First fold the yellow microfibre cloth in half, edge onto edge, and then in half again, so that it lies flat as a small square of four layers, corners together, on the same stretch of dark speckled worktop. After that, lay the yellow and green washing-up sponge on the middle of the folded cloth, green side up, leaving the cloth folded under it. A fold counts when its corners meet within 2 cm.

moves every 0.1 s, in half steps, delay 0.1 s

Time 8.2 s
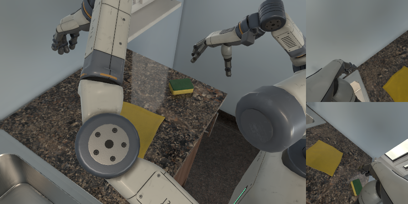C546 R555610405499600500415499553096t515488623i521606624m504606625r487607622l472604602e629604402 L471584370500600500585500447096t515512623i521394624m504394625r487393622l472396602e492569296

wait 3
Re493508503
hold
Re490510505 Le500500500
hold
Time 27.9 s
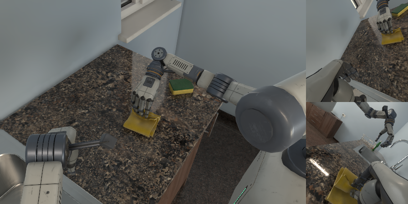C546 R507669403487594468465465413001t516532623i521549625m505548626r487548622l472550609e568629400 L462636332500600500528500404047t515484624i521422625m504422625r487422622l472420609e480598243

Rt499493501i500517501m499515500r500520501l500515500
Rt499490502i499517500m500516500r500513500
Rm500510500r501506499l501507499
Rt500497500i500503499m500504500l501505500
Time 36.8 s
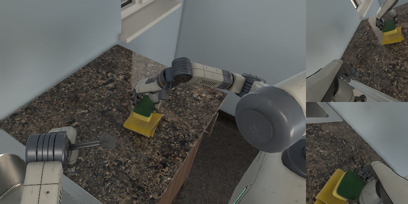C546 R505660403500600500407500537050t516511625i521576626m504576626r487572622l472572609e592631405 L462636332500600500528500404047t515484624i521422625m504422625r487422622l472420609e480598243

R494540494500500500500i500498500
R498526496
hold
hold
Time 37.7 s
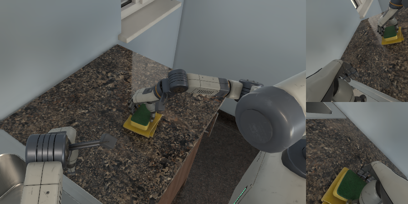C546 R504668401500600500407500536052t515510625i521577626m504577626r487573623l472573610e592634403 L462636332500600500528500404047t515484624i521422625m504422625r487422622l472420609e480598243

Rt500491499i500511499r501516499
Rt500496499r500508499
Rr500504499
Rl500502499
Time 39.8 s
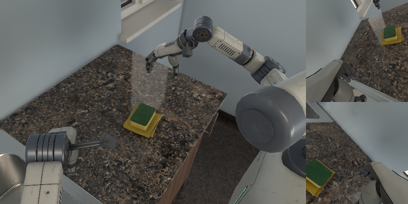C546 R520637426499600500405499533081t515499624i521595625m504595626r487596622l473594608e603617409 L462636332500600500528500404047t515484624i521422625m504422625r487422622l472420609e480598243

hold
hold
hold
R500500500
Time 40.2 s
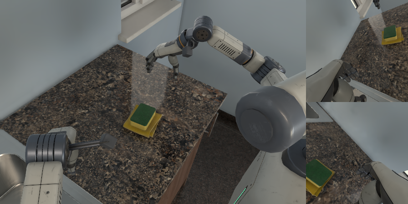C546 R520637426499600500406499533081t515499624i521595625m504595626r487596622l473594608e603617409 L462636332500600500528500404047t515484624i521422625m504422625r487422622l472420609e480598243

hold
hold
hold
hold
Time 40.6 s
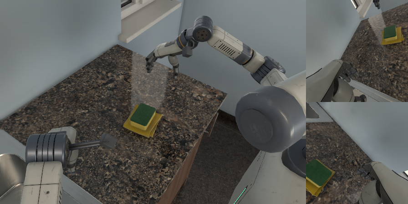C546 R520637426500600500406500533081t515499624i521595625m504595626r487596622l473594608e603617409 L462636332500600500528500404047t515484624i521422625m504422625r487422622l472420609e480598243

done
